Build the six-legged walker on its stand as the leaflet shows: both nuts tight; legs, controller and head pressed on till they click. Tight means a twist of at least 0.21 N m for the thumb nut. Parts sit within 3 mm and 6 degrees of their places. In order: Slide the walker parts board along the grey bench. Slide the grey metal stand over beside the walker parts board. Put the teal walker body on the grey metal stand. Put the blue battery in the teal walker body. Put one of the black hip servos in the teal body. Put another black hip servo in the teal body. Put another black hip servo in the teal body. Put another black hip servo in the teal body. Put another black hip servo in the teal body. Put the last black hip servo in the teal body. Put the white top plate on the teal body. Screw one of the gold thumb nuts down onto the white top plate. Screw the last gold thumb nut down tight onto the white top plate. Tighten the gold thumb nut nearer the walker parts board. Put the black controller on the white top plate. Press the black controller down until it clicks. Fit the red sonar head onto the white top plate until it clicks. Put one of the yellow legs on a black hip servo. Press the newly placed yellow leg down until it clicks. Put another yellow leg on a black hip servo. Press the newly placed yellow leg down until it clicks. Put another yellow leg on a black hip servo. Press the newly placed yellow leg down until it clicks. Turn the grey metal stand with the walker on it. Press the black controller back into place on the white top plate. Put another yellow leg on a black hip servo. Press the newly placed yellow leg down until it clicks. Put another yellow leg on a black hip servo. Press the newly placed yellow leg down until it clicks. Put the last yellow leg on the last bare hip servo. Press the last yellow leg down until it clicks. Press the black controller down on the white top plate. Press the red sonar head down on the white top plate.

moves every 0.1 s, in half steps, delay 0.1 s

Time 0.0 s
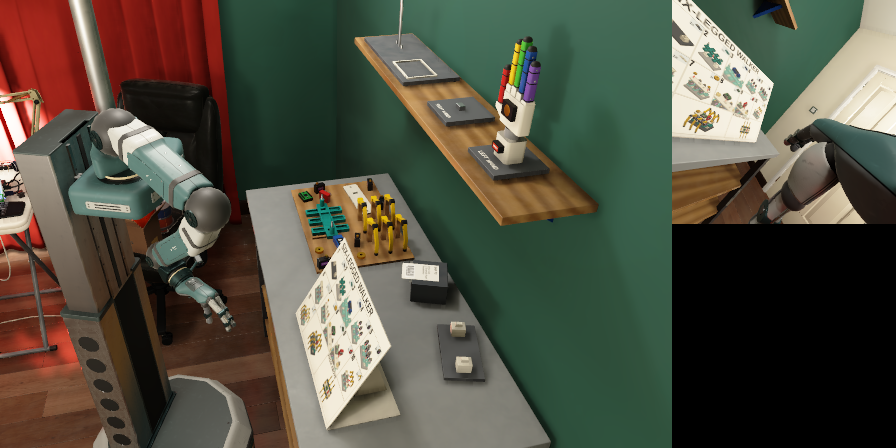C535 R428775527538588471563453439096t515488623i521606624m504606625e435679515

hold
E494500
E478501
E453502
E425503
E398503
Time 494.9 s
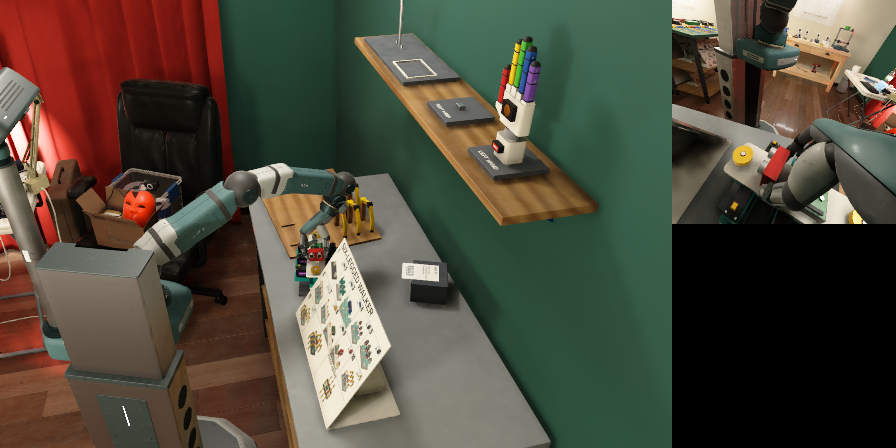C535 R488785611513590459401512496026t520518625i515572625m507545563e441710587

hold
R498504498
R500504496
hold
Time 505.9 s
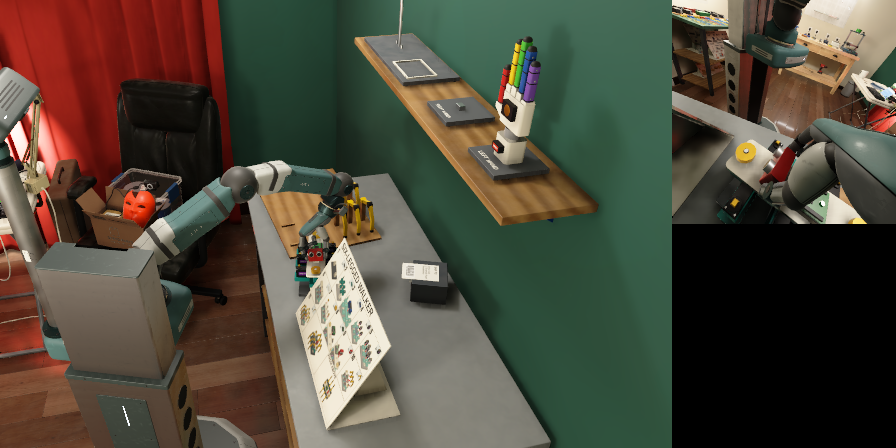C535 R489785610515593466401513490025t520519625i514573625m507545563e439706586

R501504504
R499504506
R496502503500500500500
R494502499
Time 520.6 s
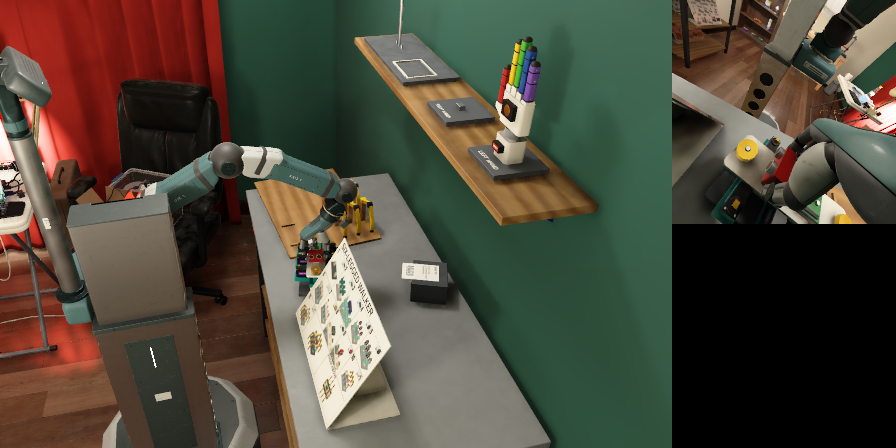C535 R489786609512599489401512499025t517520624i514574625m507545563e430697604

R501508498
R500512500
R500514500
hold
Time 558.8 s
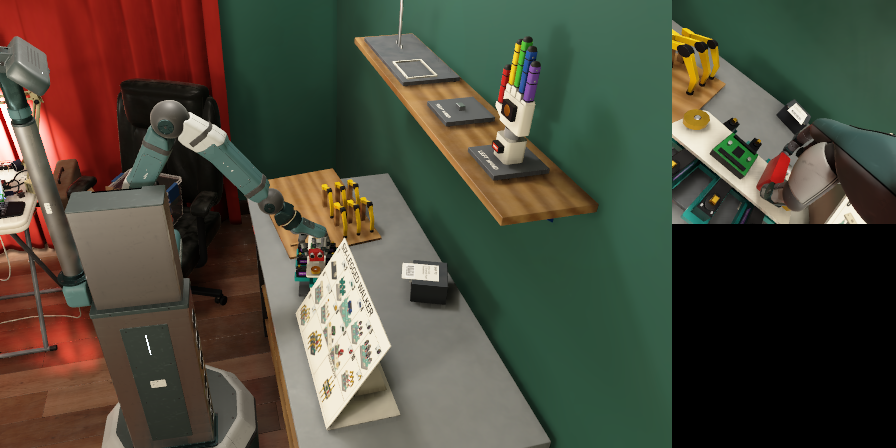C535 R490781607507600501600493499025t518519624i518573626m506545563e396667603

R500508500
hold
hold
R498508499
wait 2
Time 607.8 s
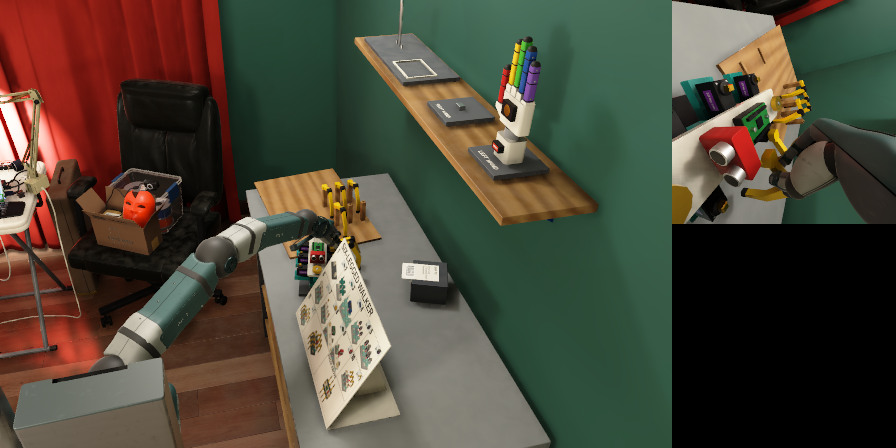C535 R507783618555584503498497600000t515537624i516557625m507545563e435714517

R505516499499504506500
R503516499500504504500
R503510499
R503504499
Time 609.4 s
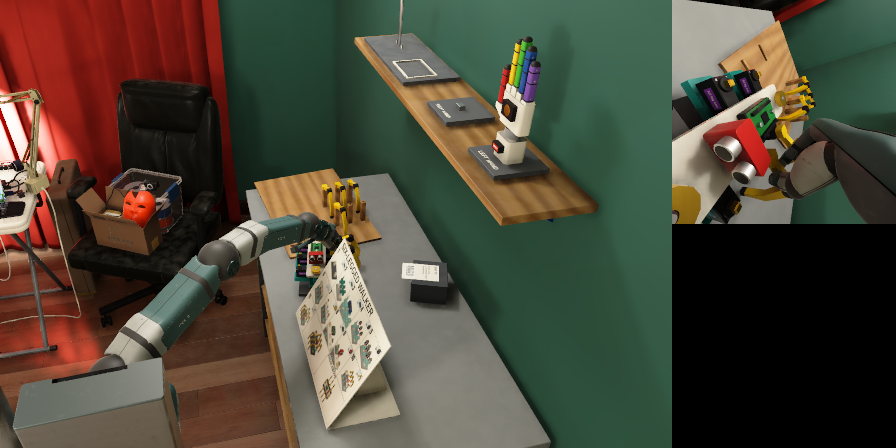C535 R508787618552586501501498600000t516537624i516557625m507545563e436717518

R502508501
R500512500
hold
hold
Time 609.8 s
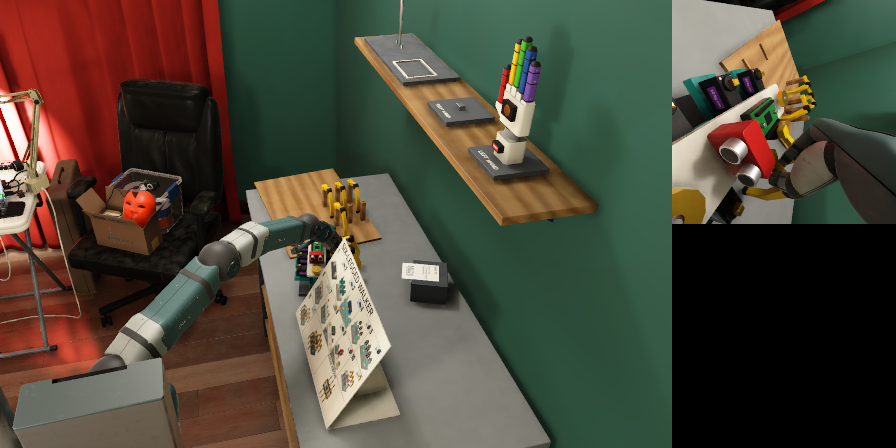C535 R508788618552585502501498600000t516537624i516557625m507545563e436717518

hold
Rt502515495i503485494
Rt500501500i500499500
Rt500498500i500502500
Rt500496500i499504500
Rt500494500i499506500m500500502
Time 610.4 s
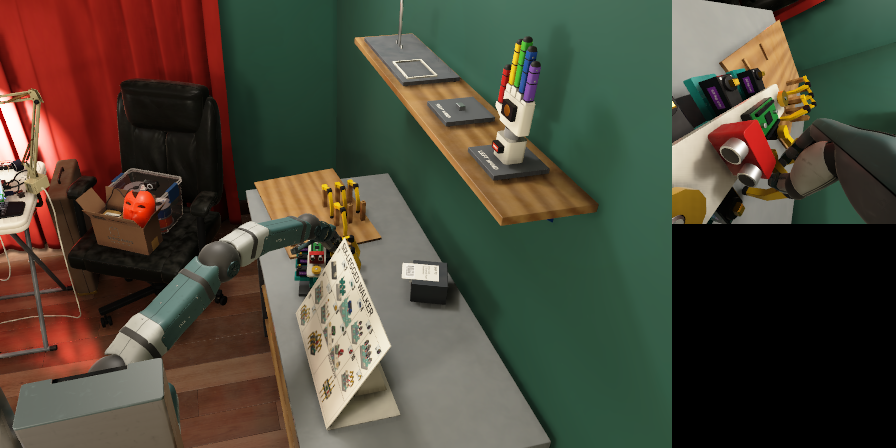C535 R508788618552586502501498600003t515534624i516559625m507545563e436717518

Rt500494500i499506500m500497504
Rt500497500i500503500m499499507
R500500500m499500504
R500490500m500500503
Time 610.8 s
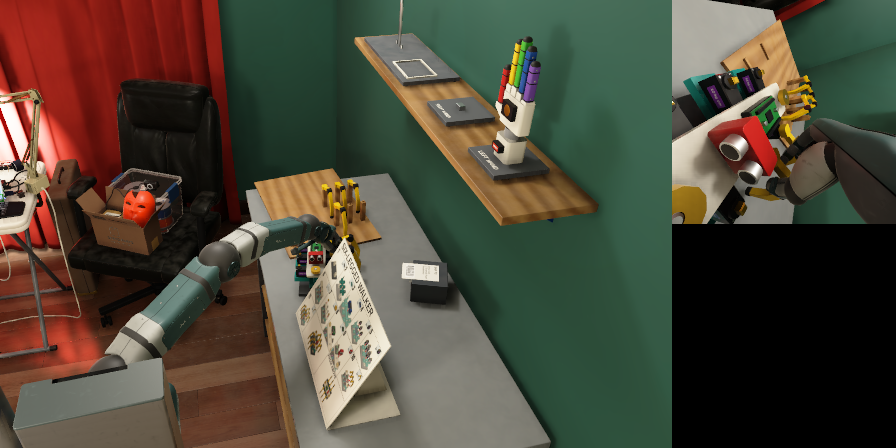C535 R508788618552586501501498600010t515529624i515565625m506543568e436718518

R500474500m500500502
R498466499501504505500t500505500i500495500m500500505
R497472501503510511500
R497482501505514515500i500495500
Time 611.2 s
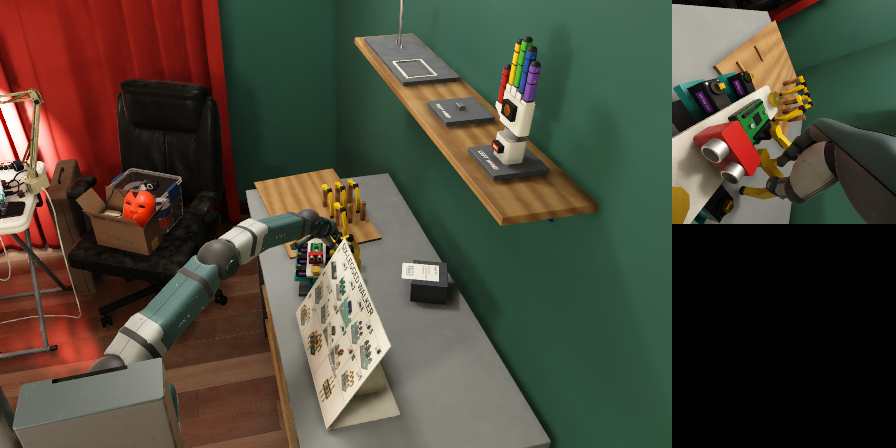C535 R508783618550587501503497600007t515531624i516563626m506543572e436716518

R496490500508518518500t500504500i501495500
R496494500508520518500t500504500i501495500
R496498500507520520500i501495500
R496500500507522520500t499504500i500495500
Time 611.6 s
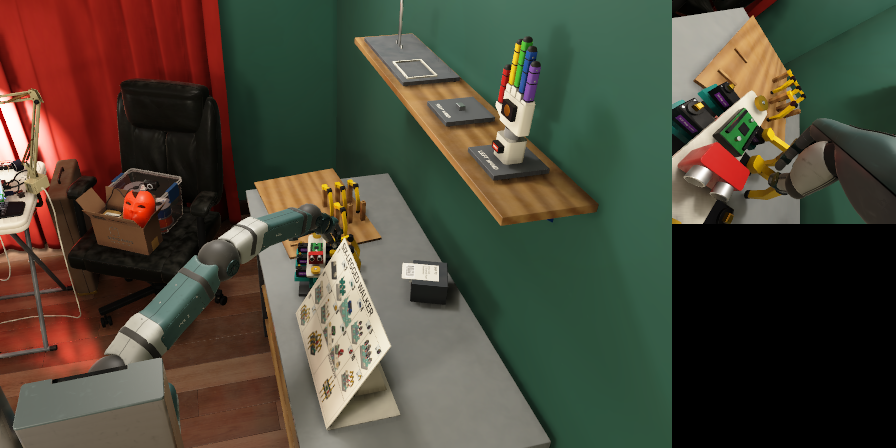C535 R506782618538593500517493598000t516536624i516557626m506543574e436716518

R496500500507522520500t499504500i500495500
R494498499508522518500t500504500
R494498499508520518500t500504500
R494498499508520518500t501504499i501494498
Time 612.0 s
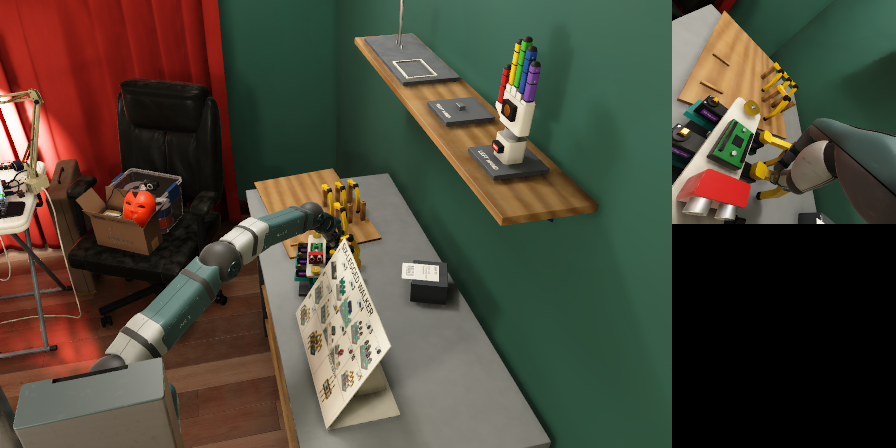C535 R505782618524597500534492594000t515540625i516553626m506543574e436717518

R496500500507522520500t501508497i502490496m500500498
R496498500505522519500t501504498i501494498m500500497
R496498500506520517500m500500497
R496504500505518515500m500500497
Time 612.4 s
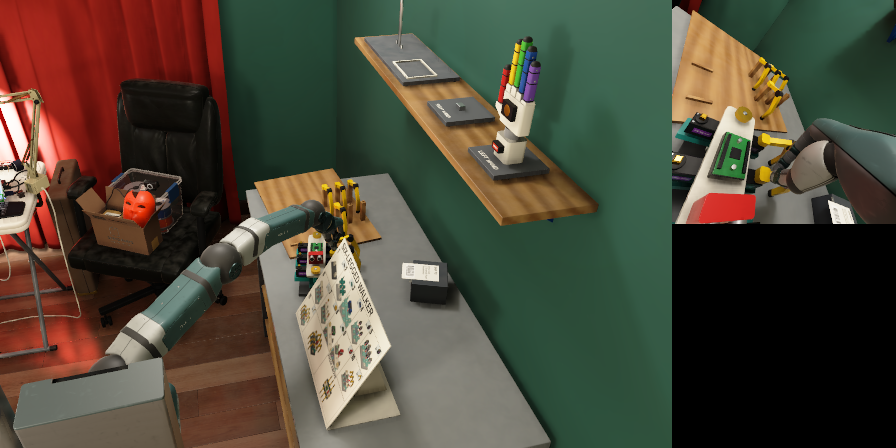C535 R503781618510600502549494587000t515540624i517551625m506543572e437719518

R496512500505514512500m500500497
R498518499503508506500t500504499i501496499
R500520500
R503520499
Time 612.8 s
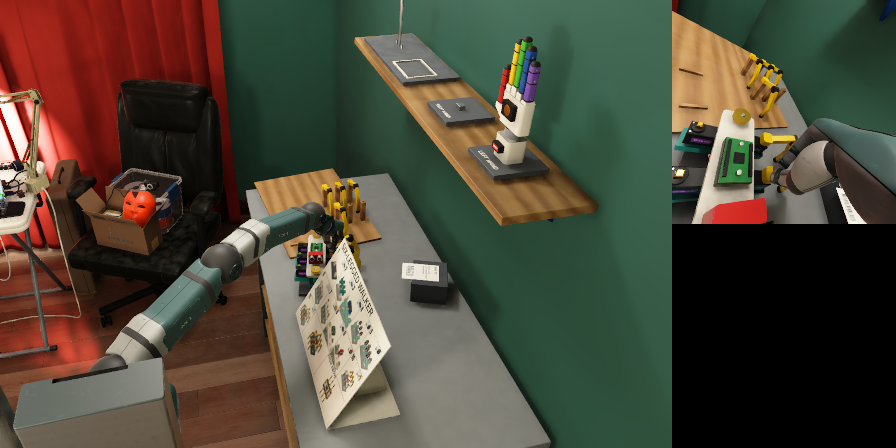C535 R502784618503600504557495582000t515540624i517551626m506543568e437719518

R504522500t501506498i501494498
R504528500t502510497i502489496m500501499
R503532502499500502500t502511496i502487495m500501498
R502538501m500500497
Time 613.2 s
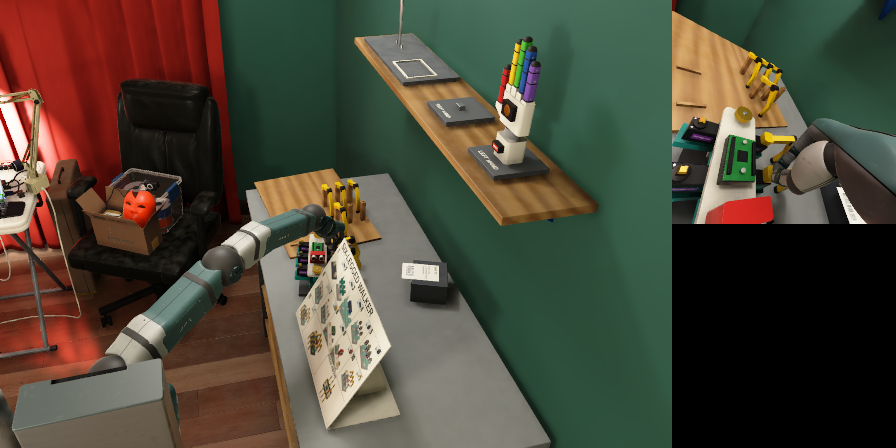C535 R503785618504600505558494581000t514541624i518551626m506544568e437721518

R502544501m500500497
R502546501t502510496i502489495m500500497
Rt502509496m500501498
Rm500501498
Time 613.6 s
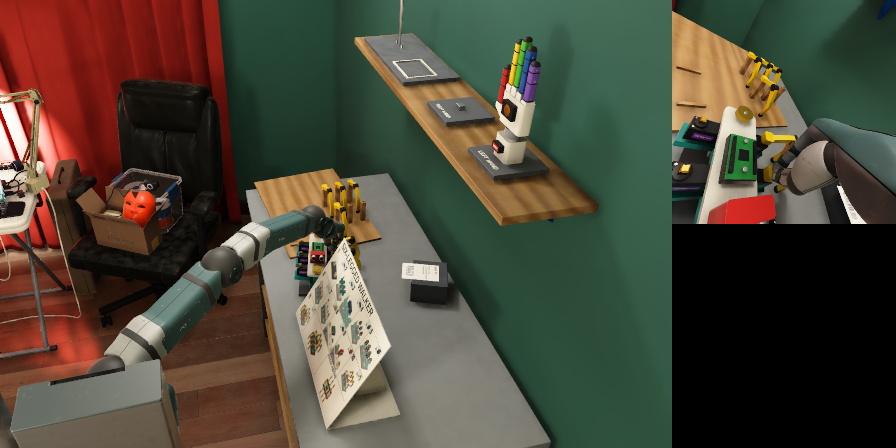C535 R503785617503600505558494581000t514542623i520550625m506544564e438722518

hold
Rt501510497
Ri498489496
Rt501511497
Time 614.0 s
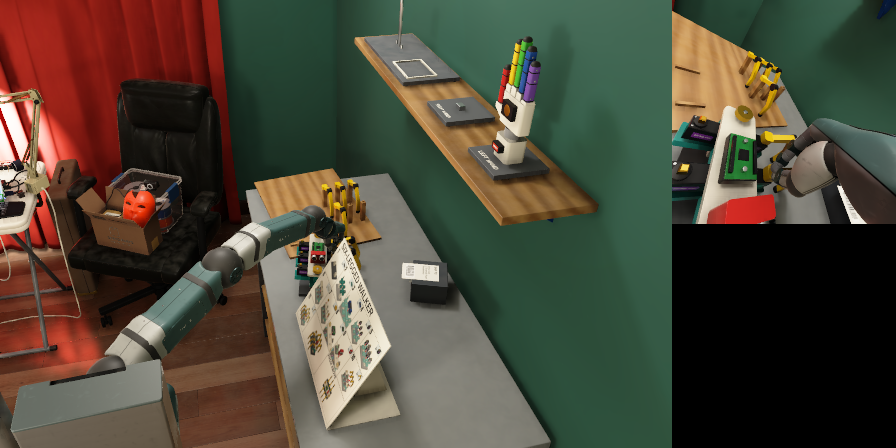C535 R503785617503600506558493581000t514542623i521550625m506545563e438722518

R502538501t502511497i499488495
R503524502
R503510502
R502496501
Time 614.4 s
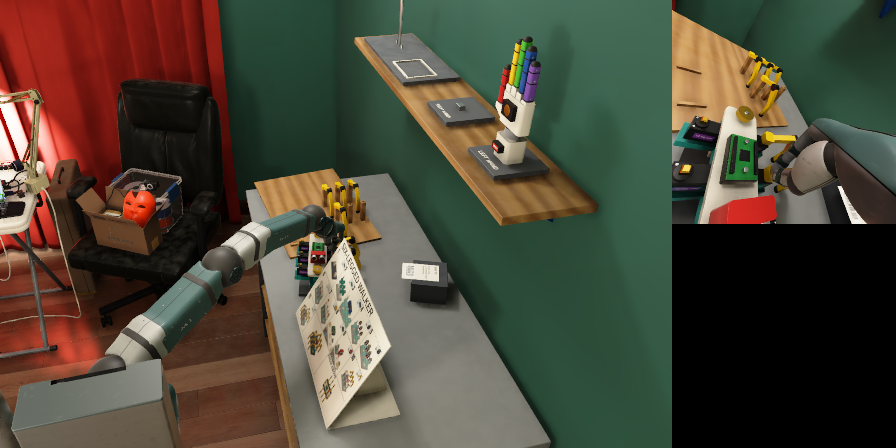C535 R503785618503600505558495581000t513542623i520549625m506545563e437722518

R502476501t503509497i499489495m500500501
R502456501t502500500i498499499m500499505
R500450500t502489501i497512501m500501507
R500458500t502485501i498519501m500499509
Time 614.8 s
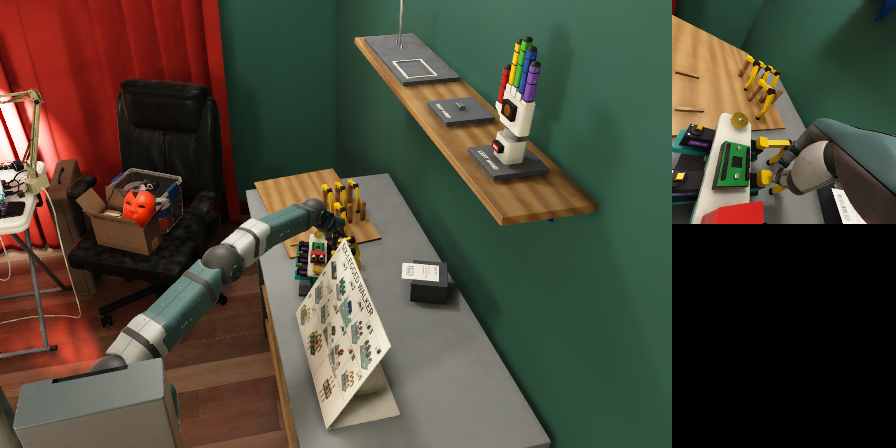C535 R503779618503600504558495581000t513541624i518551625m506544566e437720518

R500474500i498515500m500499507
R500488500500500500500i498508499
R500496500
Rm500500501
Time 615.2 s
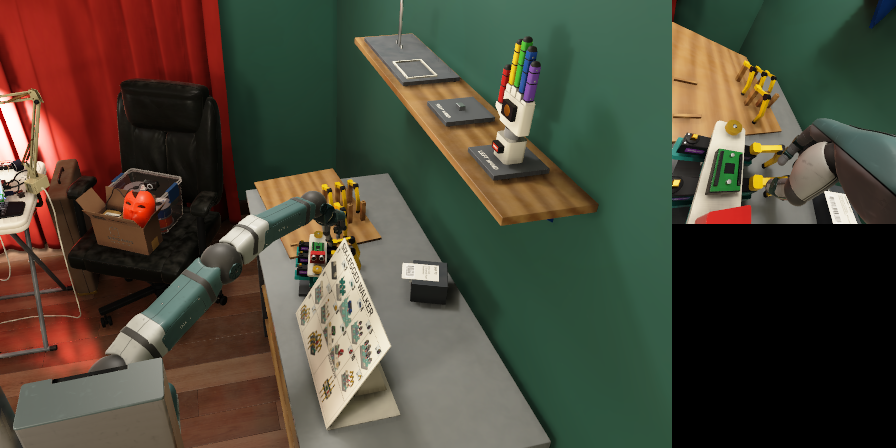C535 R503774618503600504558495581013t515527624i516567625m506544574e437718518

hold
B501500500
B505500500
B512500499
B519500499
